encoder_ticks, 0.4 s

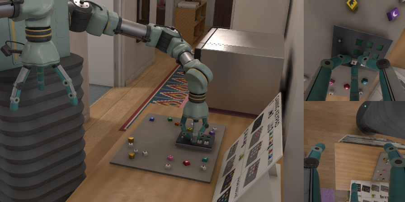R joints 109 39 -89 130 -106 110 146, 353 -144 320, 0 0 -100, 0 100 0, 142, tips 0 -82 147, 71 41 147, -71 41 147. L joints 59 59 -75 93 -135 95 74, 471 389 43, 0 0 -100, 37 93 0, 20, tips 0 18 146, 16 -9 146, -16 -9 146. Torso joints 502. Base. Camera 1136 -648 690, -59 71 -38, 76 65 4
3283,2492,1040,3529,837,3305,3706,142,0,-82,147,71,41,147,-71,41,147,2716,2719,1195,3111,509,3123,2890,20,0,18,146,16,-9,146,-16,-9,146,502,0,0,2048

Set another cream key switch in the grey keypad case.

3283,2492,1040,3530,837,3305,3706,142,0,-82,147,71,41,147,-71,41,147,2730,2727,1195,3129,509,3143,2891,27,0,21,147,19,-11,147,-19,-11,147,502,0,0,2048
